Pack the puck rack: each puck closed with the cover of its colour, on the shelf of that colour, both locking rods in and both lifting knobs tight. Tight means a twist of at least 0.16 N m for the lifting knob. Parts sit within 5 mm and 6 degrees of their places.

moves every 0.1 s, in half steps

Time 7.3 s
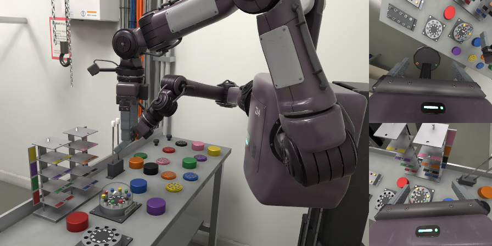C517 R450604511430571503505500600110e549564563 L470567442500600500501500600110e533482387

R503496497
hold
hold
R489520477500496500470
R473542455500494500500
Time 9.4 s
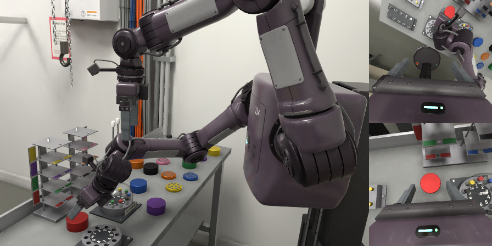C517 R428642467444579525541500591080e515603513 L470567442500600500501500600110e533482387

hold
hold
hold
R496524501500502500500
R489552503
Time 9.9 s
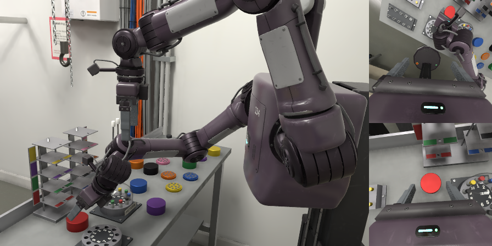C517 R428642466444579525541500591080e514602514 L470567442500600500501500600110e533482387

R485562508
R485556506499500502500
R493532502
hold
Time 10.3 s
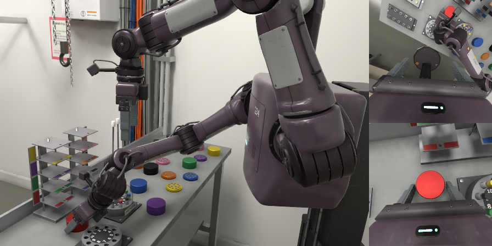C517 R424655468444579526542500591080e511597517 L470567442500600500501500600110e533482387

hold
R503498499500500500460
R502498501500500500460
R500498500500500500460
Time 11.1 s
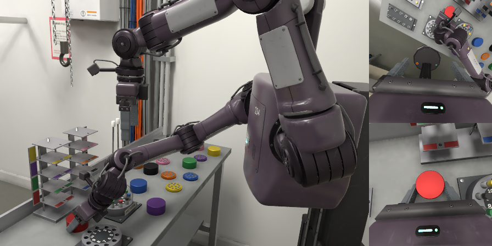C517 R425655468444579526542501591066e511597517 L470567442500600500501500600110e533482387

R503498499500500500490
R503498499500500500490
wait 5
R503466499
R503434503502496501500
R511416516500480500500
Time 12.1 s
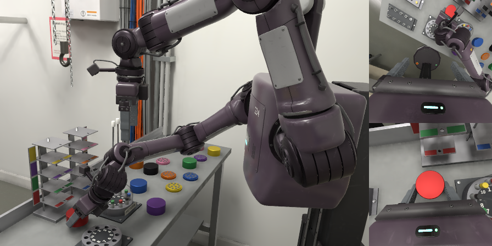C517 R425648468443579525541500591066e512598517 L470567442500600500501500600110e533482387

R523414533500464500500e528500549
R531422554500458500500e539486574
R533438572500460500500
R534450583500468500500
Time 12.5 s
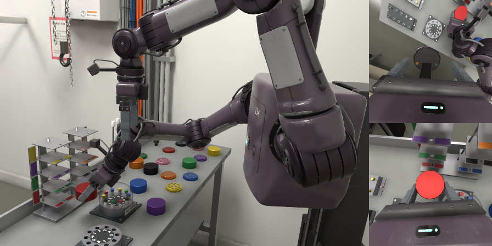C517 R430632480438578508513501599066e520595533 L470567442500600500501500600110e533482387

R534462589501478498500
R530472594501486498500
R529480596500492500500
R531486599
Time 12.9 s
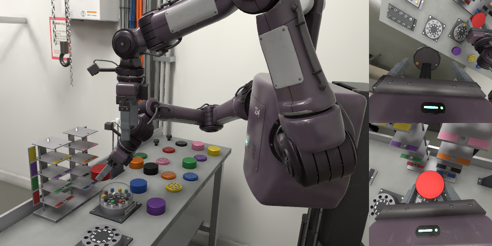C517 R437626501438579501501500600066e535584551 L470567442500600500501500600110e533482387

R532490601500502500500
R532496601500506500500
R532500601502508501500
R532502601502510501500
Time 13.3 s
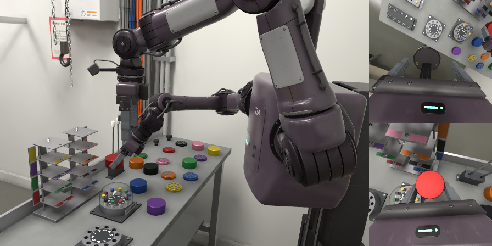C517 R443626523439579503505500600066e550569562 L470567442500600500501500600110e533482387

R535504600500510500500
R535508600500510500500
R536510600500510500500
R539510599499512502500
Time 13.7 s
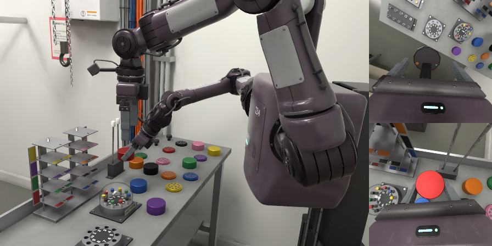C517 R449627543439579507511500599066e560547565 L470567442500600500501500600110e533482387

R542512598501512503500
R544514597502510501500
R544516597500510500500
R547516595500512500500
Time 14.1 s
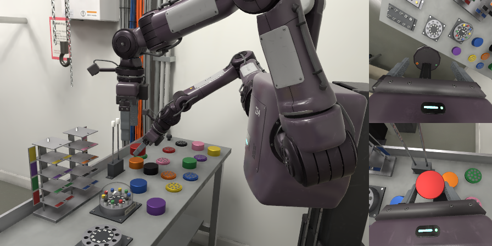C517 R458631565439579512520500598066e563532563 L470567442500600500501500600110e533482387

R547518593500512500500
R549518594502514501500
R550520592502514501500
R550520592500516500500
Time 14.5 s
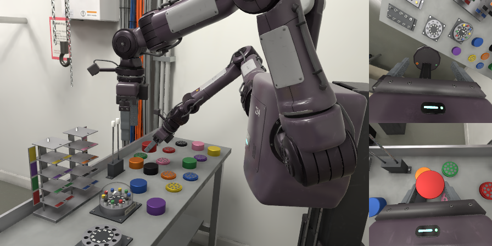C517 R468635587441579518529500596066e564529562 L470567442500600500501500600110e533482387

R549522594500520500500
R549522594500528500500
R545522593502532501500
R536520581502532501500
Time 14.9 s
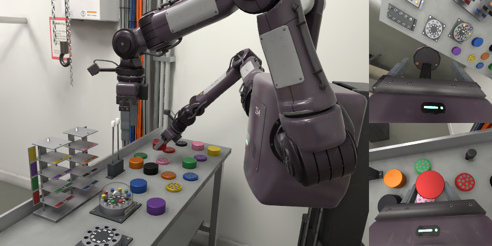C517 R479641611446579529548500588066e564532563 L470567442500600500501500600110e533482386

R527516564500530500500
R516506535500520500500
hold
R503496497
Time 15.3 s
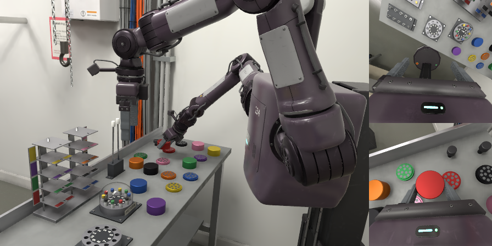C517 R483644620450579537561501580066e564536564 L470567442500600500501500600110e533482386

hold
hold
hold
hold
R512500527501500498500
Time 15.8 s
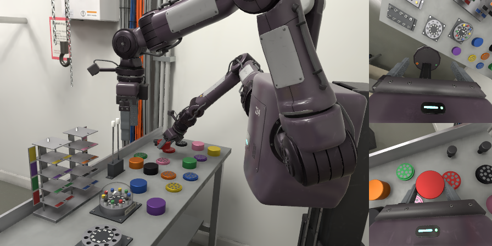C517 R483644621451579537560500580066e564536564 L470567442500600500501500600110e533482386

R524502556
R527506570500498500500
R528512568
R521522545
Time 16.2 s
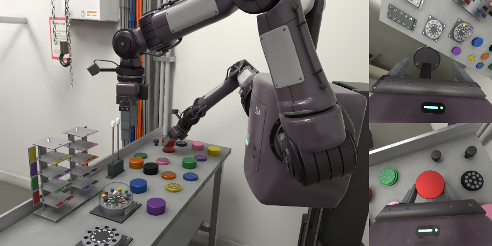C517 R488646634451579536560500580066e562542565 L470567442500600500501500600110e533482386

R511532518
R504532501
R503526497501502498500
R501524496
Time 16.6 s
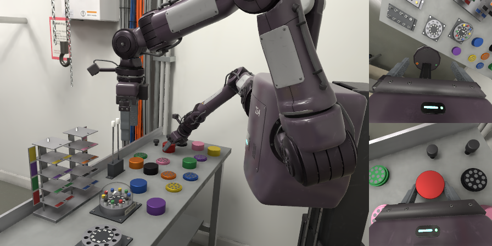C517 R489653637451579537560500580066e561549565 L470567442500600500501500600110e533482386

R503528497499500497500
R503530497
hold
hold
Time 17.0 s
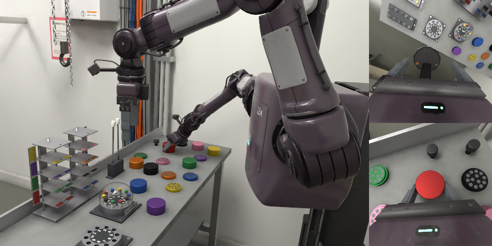C517 R489654637450578537560500580066e561552565 L470567442500600500501500600110e533482387

hold
hold
R506488496
R502452492497502497500
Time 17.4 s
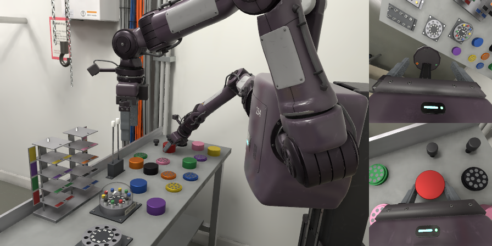C517 R489654637452580537560500580066e561551565 L470567442500600500501500600110e533482387

R491414482500512500500
R487398462501522503500
R479410436501526503500
R467432420502524501500
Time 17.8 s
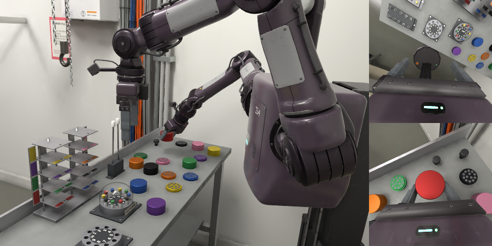C517 R485634627458579545572500569066e564533563 L470567442500600500501500600110e533482386

R462450410500514500500
R462460405
R465466402500494500500
R464468398500486500500
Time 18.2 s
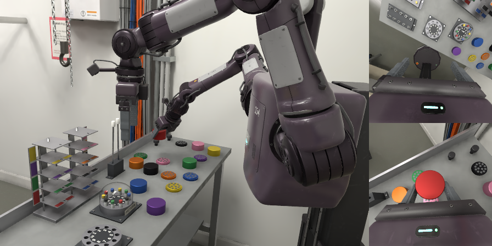C517 R476626606458579545573500568066e566527562 L470567443500600500501500600110e533482387

R464470393500480500500
R462474393500476500500
R462478393500474500500
R462482393500474500500
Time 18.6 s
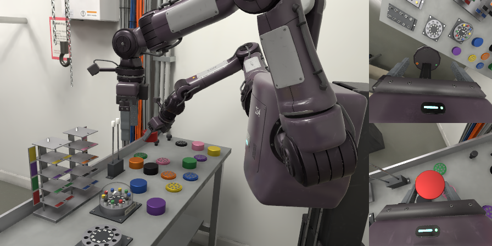C517 R468621583451579537559499580066e566525561 L470567442500600500501500600110e533482387

R462486393499472502500
R462488393499470502500e494534511
R462490391500468500500
R462492391500468500500
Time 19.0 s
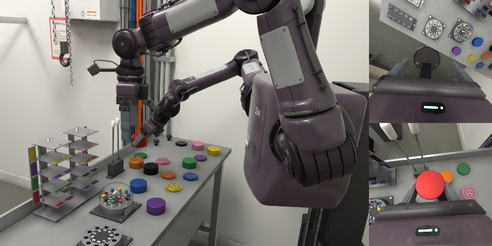C517 R460619562444579526542499591066e564531563 L470567442500600500501500600110e533482387

R462496391500468500500
R460496392500468500500
R460500392498470499500
R459502394497472501500
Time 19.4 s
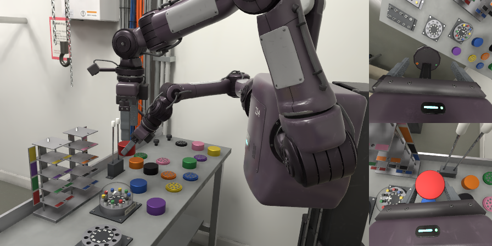C517 R450619536440579510517500599066e558553565 L470567442500600500501500600110e533482387

R459504394499474502500
R459506394502474501500
R458510391500478500500
R457514393500482500500
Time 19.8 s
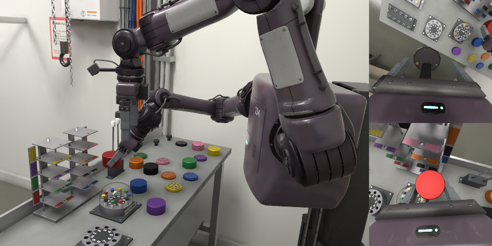C517 R440622513439579499499500600066e544578557 L470567442500600500501500600110e533482387

R458518396499488502500
R462520397499494502500
R465526402499506502500
R468532405500518500500
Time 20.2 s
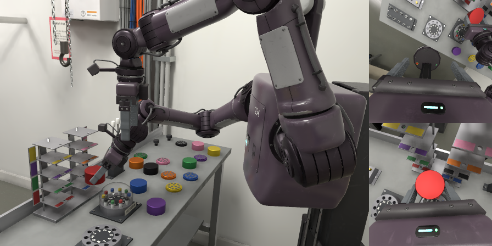C517 R431628491439579499498500600066e529590544 L470567442500600500501500600110e533482387

R476540414500534500500
R485542425499546502500
R497538444499552502500
R506530464500550500500
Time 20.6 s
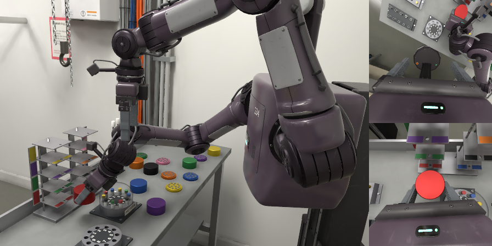C517 R428636477441579517527500596066e517599524 L470567442500600500501500600110e533482387

R508516482500530500500
R506504494
hold
hold
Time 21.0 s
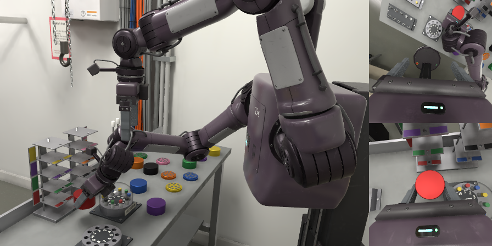C517 R428638475444579524540500592066e516603517 L470567442500600500501500600110e533482387

hold
hold
hold
hold
hold
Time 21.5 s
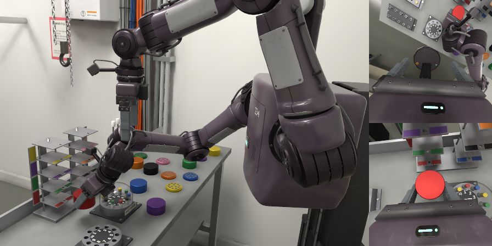C517 R428638475444579524540500592066e516603517 L470567442500600500501500600110e533482387

R481502506
R459506516502502501500
R451504522
R451502522
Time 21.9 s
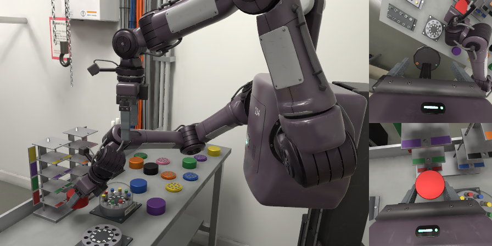C517 R422640477444579526541499591066e512597519 L470567442500600500501500600110e533482387

R453498522
R455496521
R463500515
R475504511499498502510
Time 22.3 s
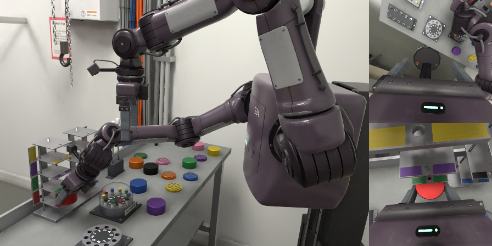C517 R411640483444579525541499591066e508591520 L470567442500600500501500600110e533482387

R488502504
hold
hold
hold
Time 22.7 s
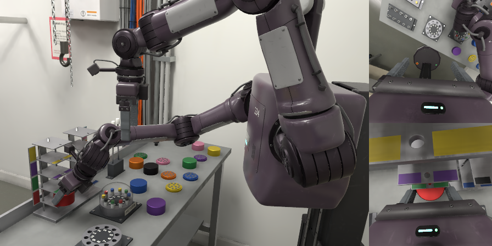C517 R409641483443579525540500592076e507590521 L470567442500600500501500600110e533482387

hold
hold
hold
R518498491505502510484
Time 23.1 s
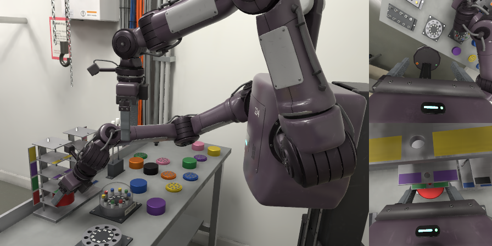C517 R409641483443579525540500592076e507590521 L470567442500600500501500600110e533482387

R535498484510502522500
R542498482513500525500
R537498483511500523500
R525500489506500515500
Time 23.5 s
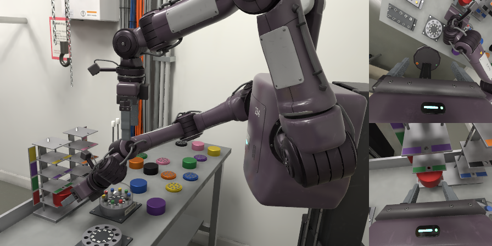C517 R417641480430565531541500591060e511588528 L470567442500600500501500600110e533482387

hold
hold
R501498498500500500480
hold
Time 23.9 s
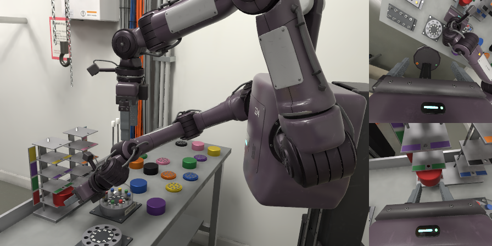C517 R417641480430564531541500591046e511587529 L470567442500600500501500600110e533482387

hold
hold
R500498500
R489498503
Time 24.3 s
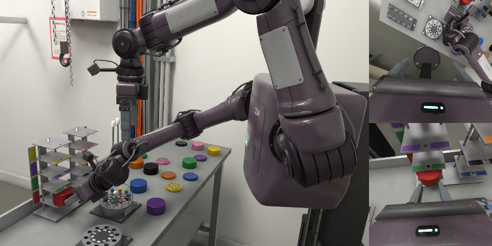C517 R417641480430564531541500591040e511587529 L470567442500600500501500600110e533482387

R479496508
R473496510
R473498512
R473498512
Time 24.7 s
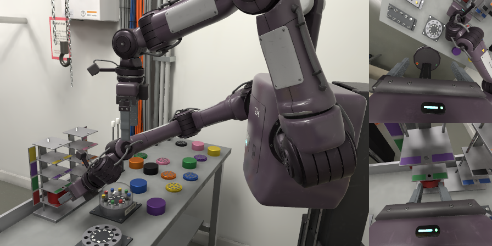C517 R411641482430564531541500591040e509586528 L470567442500600500501500600110e533482387

R475498511
R485498506
hold
hold
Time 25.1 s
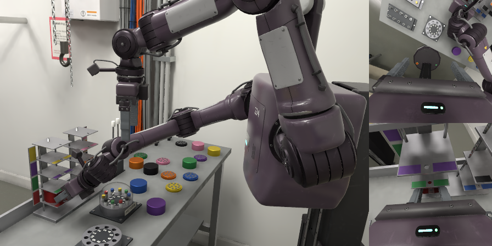C517 R407641484430564531541500591040e507585527 L470567442500600500501500600110e533482387

R534496486
R566496473500498500540
R587486472
R592468482501498498500
